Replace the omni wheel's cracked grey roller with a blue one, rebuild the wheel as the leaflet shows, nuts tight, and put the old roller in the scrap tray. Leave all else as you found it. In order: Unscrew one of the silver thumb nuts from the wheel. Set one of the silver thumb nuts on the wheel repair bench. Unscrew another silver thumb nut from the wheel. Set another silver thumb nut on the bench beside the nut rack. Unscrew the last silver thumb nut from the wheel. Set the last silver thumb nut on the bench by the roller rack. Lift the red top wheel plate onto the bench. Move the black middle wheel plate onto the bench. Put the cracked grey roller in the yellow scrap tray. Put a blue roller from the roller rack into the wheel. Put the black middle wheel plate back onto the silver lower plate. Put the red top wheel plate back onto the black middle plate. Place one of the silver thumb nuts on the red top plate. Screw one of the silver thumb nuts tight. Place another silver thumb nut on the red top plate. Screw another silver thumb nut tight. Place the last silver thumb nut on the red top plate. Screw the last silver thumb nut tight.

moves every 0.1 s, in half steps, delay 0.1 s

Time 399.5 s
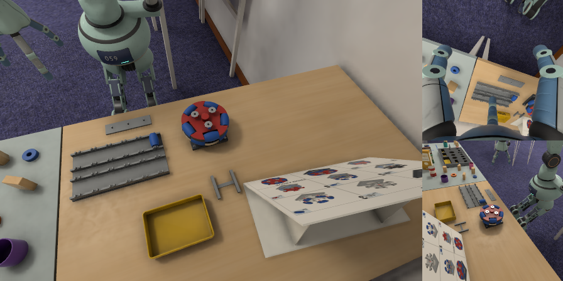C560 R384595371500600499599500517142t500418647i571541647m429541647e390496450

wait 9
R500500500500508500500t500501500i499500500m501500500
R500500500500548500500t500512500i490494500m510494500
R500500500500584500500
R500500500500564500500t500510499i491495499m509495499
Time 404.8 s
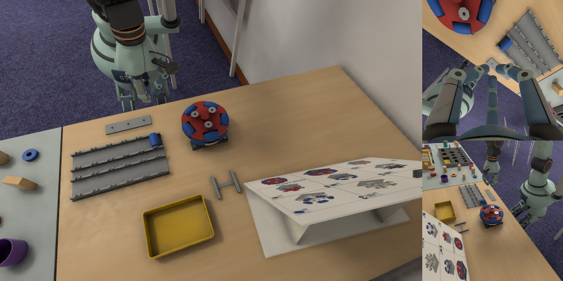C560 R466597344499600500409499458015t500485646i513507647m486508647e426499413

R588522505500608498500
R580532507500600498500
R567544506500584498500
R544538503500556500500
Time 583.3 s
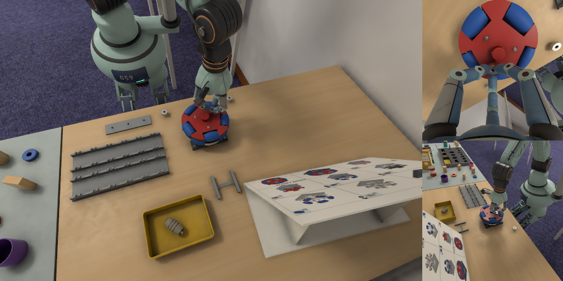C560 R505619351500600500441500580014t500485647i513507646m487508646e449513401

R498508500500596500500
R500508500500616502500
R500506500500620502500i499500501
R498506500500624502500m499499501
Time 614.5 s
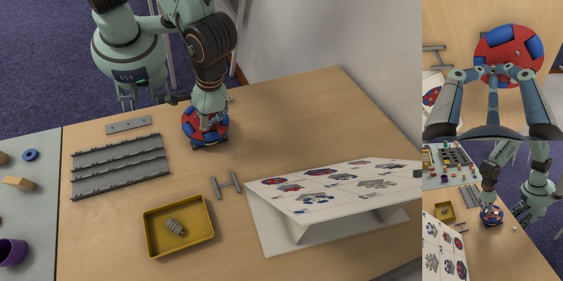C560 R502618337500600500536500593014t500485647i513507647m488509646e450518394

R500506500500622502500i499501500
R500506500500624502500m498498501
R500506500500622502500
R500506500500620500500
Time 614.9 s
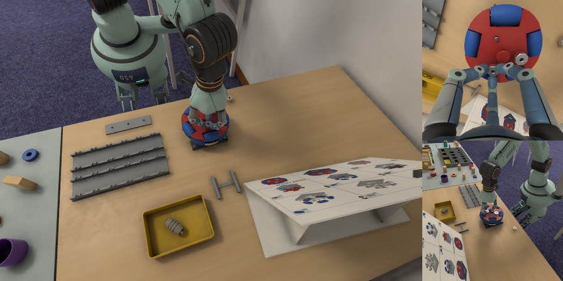C560 R502619337500600500596500529016t500484647i514507646m486508647e450518394

R500506500500620500500t500501500i498502500
R500506500500624502500m501499500
R501506498500624502500m502499500
R501506498500624502500
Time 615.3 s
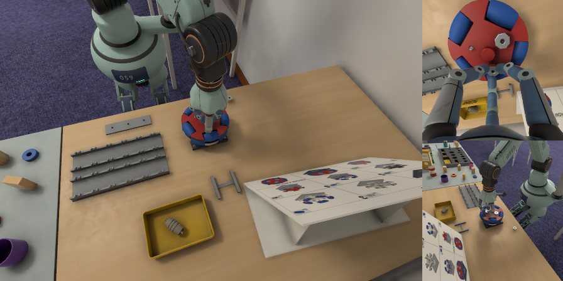C560 R502619337500600500583500444016t500485647i514507646m485507647e450518394

R500506498500622500500i497503500m502499499
R500506498498622500500m502499499
R500506498500622502500m503499499
R500506498500622502500t500502499m503500499
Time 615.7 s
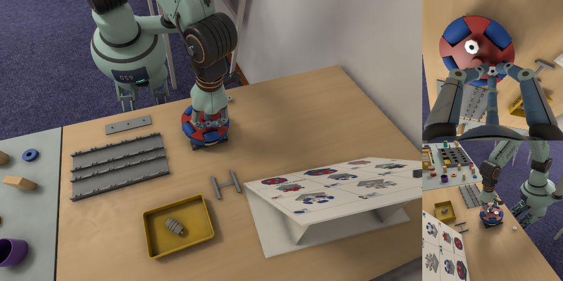C560 R502619337500600500507500400016t500484647i514507646m486507647e450518394

R500506498500622502500
R500506500498620500500i496503501
R500506498498620500500
R498506499500622502500m504500498
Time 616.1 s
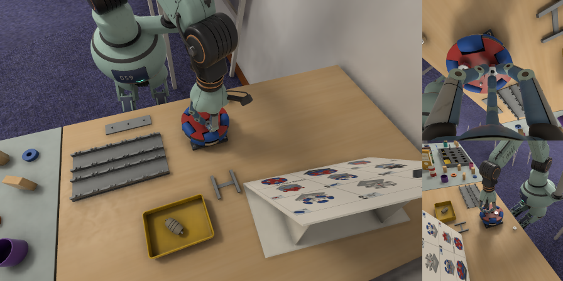C560 R502619337500600500426500433016t500484647i513508647m485507647e450518394

R498506499500622502500t500502499
R498506500500622502500i497503499m505500498
R498506500500622502500t500503499i498503499
R498506500500614502500
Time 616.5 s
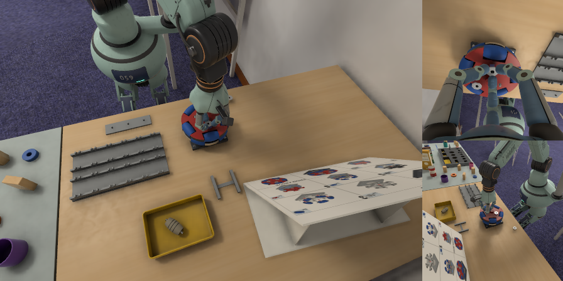C560 R502619337500600500401500516015t500485646i512508647m486508647e450518394

R498498500500574500500
R498490500500520500500t500500499i500503500m503499498
R500492500500456500500t500499500i501502500
R502496500500406500500t500497501i503499500m499500500
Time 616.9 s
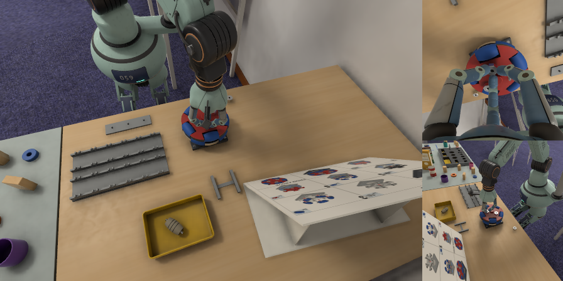C560 R502618337500600500414500551013t500486646i511511646m489508645e449517394

R500500502500382500500i503498500m497501501
R500500500500380500500m496501501
R500500500500378498500t500499500i501499500m497501501
R500500500501380498500t500501500i500499500m499500501
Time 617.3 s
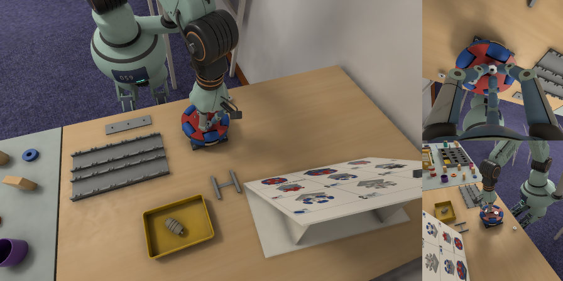C560 R502617337500600500405500468017t500484647i515509647m486508646e449517394

R500500500502380500500t500505498i494496497m505497498
R500500500500380500500t500502500i498499500m502499500
R500500500500380498500t500505498i493496497m507496497
R500500500502378500500t500498501i502501501m499501501
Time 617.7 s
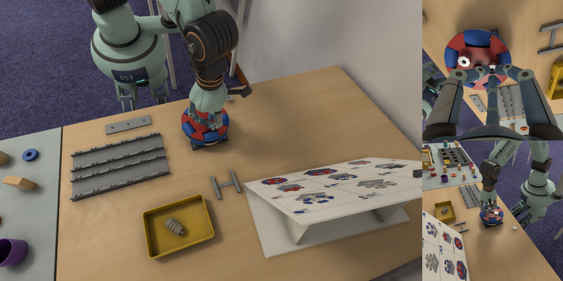C560 R502617337500600500477500403010t500487646i511507645m489507645e449517395

R500500500500380500500i502501501m498501501
R500500500500380498500
R500500500502378500500
R500500500502380500500
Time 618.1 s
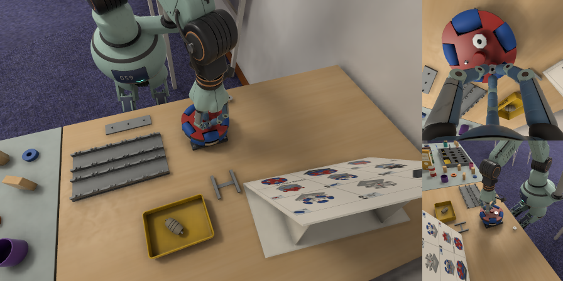C560 R502617337500600500552500415014t500485647i513507646m487507646e449517395

R500500500500378500500
R500500500500380498500
R500500500500380498500
R500500500500378500500
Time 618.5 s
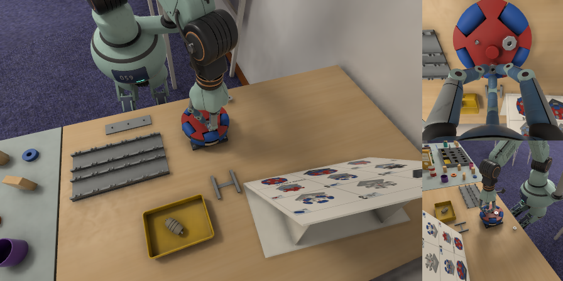C560 R502617337500600500599500488014t500485647i513507646m487508646e449517394

R500500500500378500500
R500500500500380500500
R500500500500380500500
R500500500500378500500
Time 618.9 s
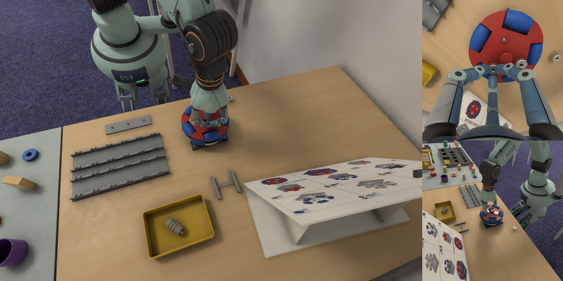C560 R502617337500600500571500570014t500485647i513507646m487508646e449517394

R500500500502380500500
R500500500502380500500
R500500500500380498500
R500500500500388498500
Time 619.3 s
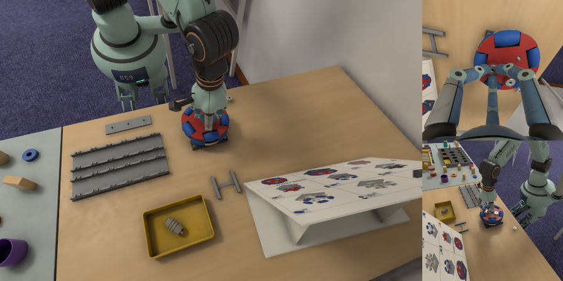C560 R502617337500600500489500599014t500485647i513507646m487508646e450518394

R500500500500428500500
R500500500500474500500
hold
hold
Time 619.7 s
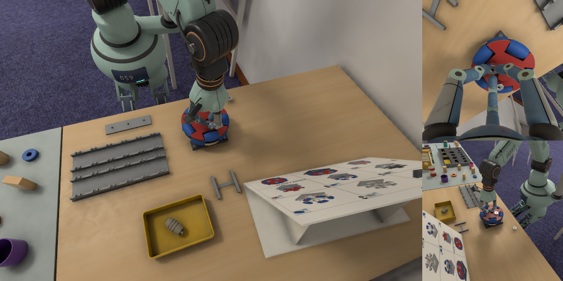C560 R502617337500600500448500586014t500485647i513507646m487508646e449517394

R500510500
R500516500500508500500
R500512500500550500500
R498508499500596500500
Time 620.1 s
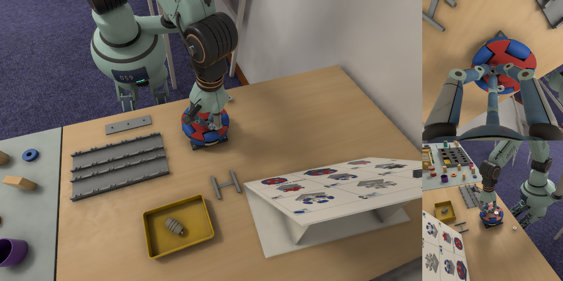C560 R502619337500600500454500589014t500485647i513507646m488508646e450518394

R500508498500618502500
R500508500500622502500m498499501
R500508500500622502500t500501500m498498502
R500506500500620502500m498497502
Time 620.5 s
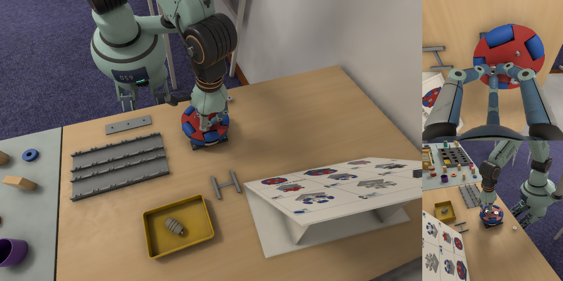C560 R502619337500600500537500593015t500484647i514507646m488509646e450518394

R500506500500622502500m499497501
R500506500500622502500
R500506500500622502500i498501500m500496499
R500506500500622502500m501496499
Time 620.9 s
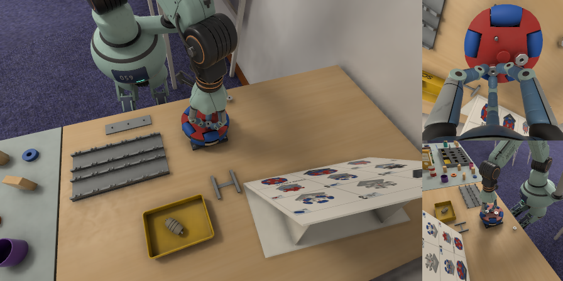C560 R502619337500600500596500530017t500485647i515507647m485509648e450518394

R500506500500622500500
R500506498498622500500i497501500
R500506498500622502500m502497498
R500506498500624502500i496501500m503497498
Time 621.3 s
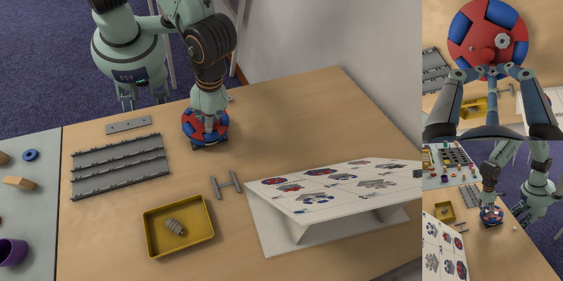C560 R502619337500600500582500443017t500484647i515507647m485508648e450518394

R500506498500622502500t500502499
R500506498500622500500i495502500
R500506498500622500500m504497499
R498506499500622502500m504498498
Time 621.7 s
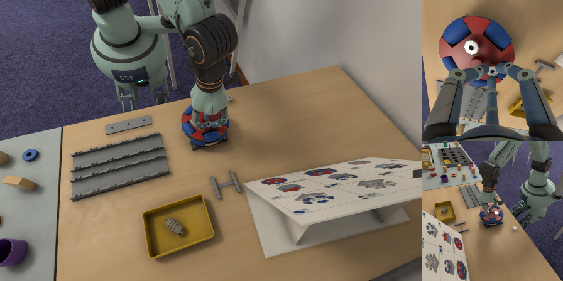C560 R502619337501600500507500400016t500484647i514507647m485507647e450518394

R498506499500622502500m505498498
R498506500500624502500t500503499i495502499
R498506500500624502500m505499498
R498506500500620502500
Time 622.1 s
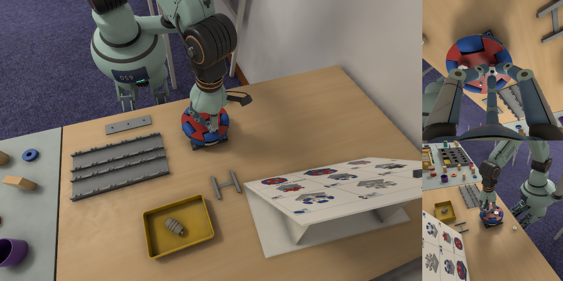C560 R502619337501600500426500433015t500484647i513507647m486507647e450518394

R498506500500622502500i496503499m505499498
R498506500500624502500m506499498
R498506500500622502500t500504499
R498506500500614502500i496502499m506499498
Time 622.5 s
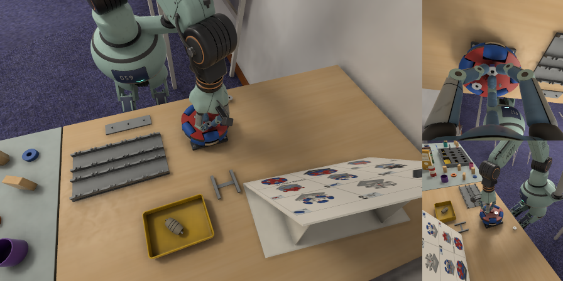C560 R502619337501600500401501516015t500484647i513508647m486507647e450518394

R498498500500570502500m506499498
R498492500500518502500t500501499i498503499m504500498
R500492500500456500500t500500498m503500498
R500496500500406498500t500498499i503499500m501501499
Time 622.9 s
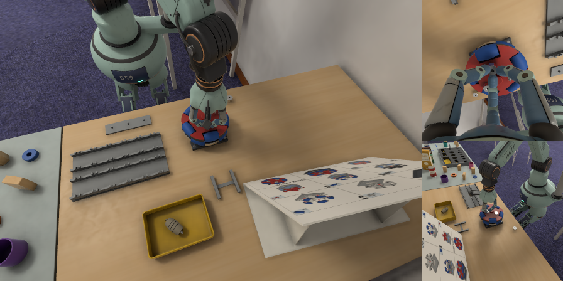C560 R502618337500600500409500542012t500486646i510510646m490507645e449517394

R500500500500386500500t500497501i504498501m497501501
R500500500500382500500m496501501
R502500500500378500500m496501501
R500500500501380498500i499499500m499500501
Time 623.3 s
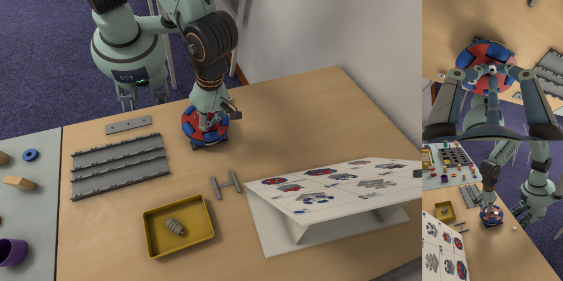C560 R502618337500600500405500468016t500483647i514508647m487508646e449517394

R500500500501378498500t500505498i494496497m505497498
R500500498500380500500t500501499i499499499m499500500
R500500500500378500500t500506497i493496496m506496496
R500500500502380500500t500499501i502501501m498501501
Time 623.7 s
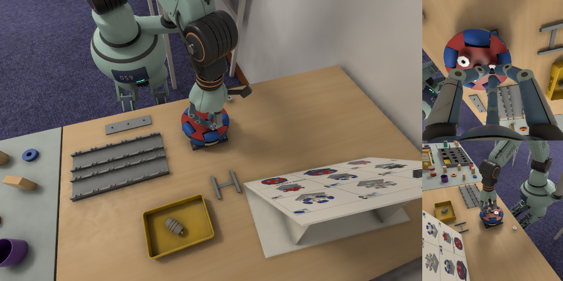C560 R502618337500600500466500406011t500486646i511506645m488507645e449517394

R500500500501380498500
R500500500500380498500
R500500500500380500500
R500500500500380500500i501501501
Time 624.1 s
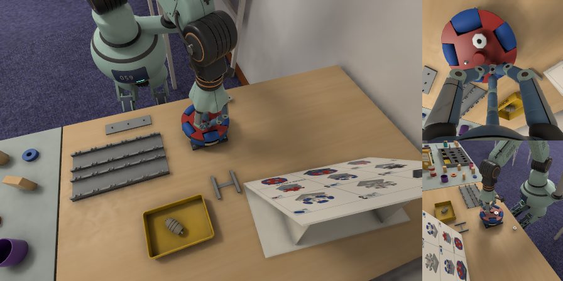C560 R502618337500600500553500415013t500485646i512507646m487507646e449517394

R500500500500378500500
R500500500500378500500
R500500500502380500500
R500500500502382500500
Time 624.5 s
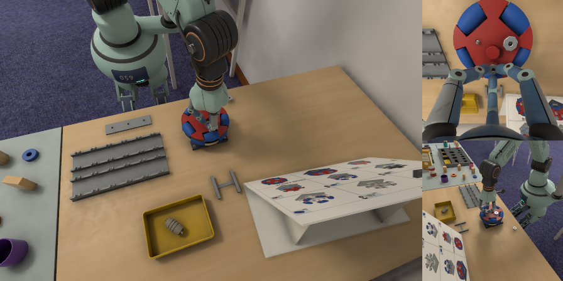C560 R502618337500600500600500500014t500485646i513508647m487508646e450517394

R500500500500380498500
R500500500500378498500
R500500500500380500500
R500500500500382500500
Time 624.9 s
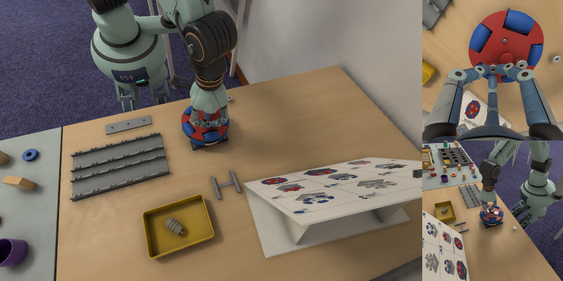C560 R502618337500600500571500571014t500485646i513508647m487508646e449517394

R500500500500380500500
R500500500500382500500
R500500500502378500500
R500500500501388498500
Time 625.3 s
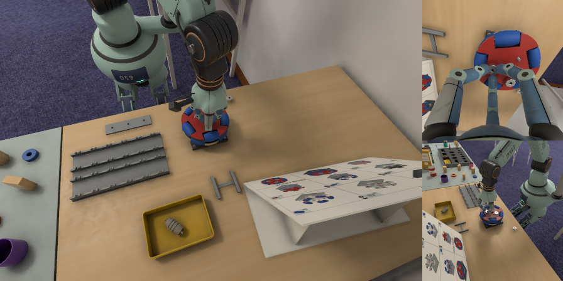C560 R502618337500600500489500599014t500485646i513508647m487508646e450517394

R500500500500430498500
hold
hold
hold
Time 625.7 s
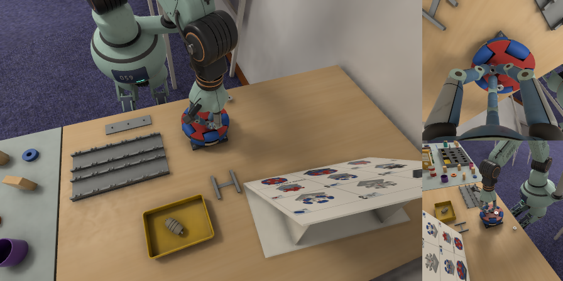C560 R502618337500600500449500586014t500485646i513508647m487508646e449517394

R500508500500500500500
R500516500500508500500
R500512500500550500500
R498508500500596502500
R500508500500616502500m499499502
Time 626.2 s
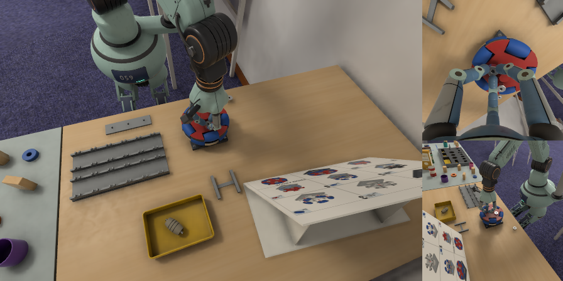C560 R502619337500600500471500596014t500485646i513507647m488508645e450518394

R500508500500622502500
R500508500500620502500
R500508500500620502500m498498501
R500508500500622502500
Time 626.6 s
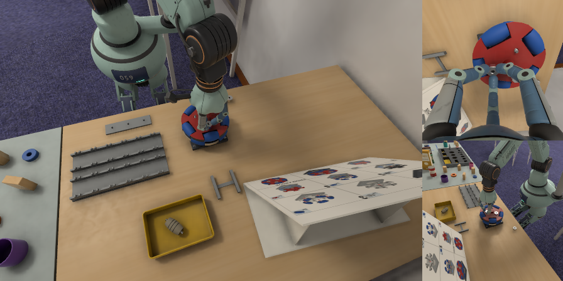C560 R502619337500600500547500588015t500485647i514507647m487509647e450518394

R500506500500622502500
R500506500500622502500i498501499m499497500
R500508500500622502500
R500506500500622500500t500501500
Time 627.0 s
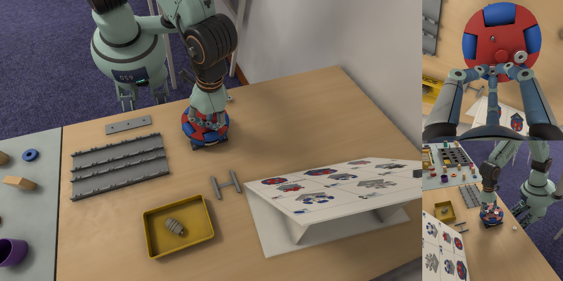C560 R502619337500600500598500519016t500485647i514507647m486508647e450518394

R500506500500622500500i497501500
R500506498500624502500m501498500
R500506498500620502500i497502500
R500506498500620502500m502498499
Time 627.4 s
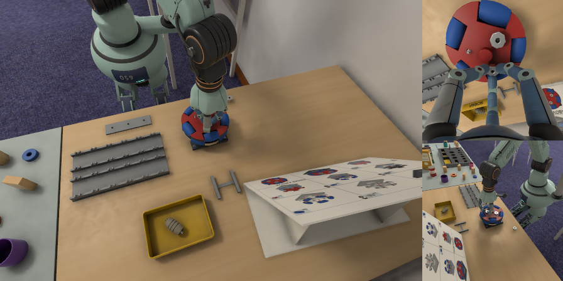C560 R502619337500600500568500426016t500485647i514507647m486508647e450518394

R500506500500622502500m502498499
R500506500500622500500
R498506499498624500500i496502500m502498499
R498506499500622502500
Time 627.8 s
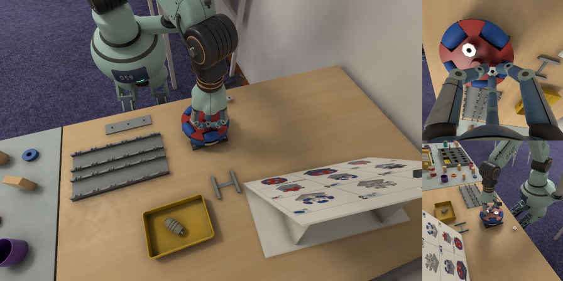C560 R502619337500600500496500400016t500485647i514507647m486507647e450518394

R500506500500622502500i496502499m503498498
R498508500500622502500t500502500
R498506500500622502500
R498506500500622502500
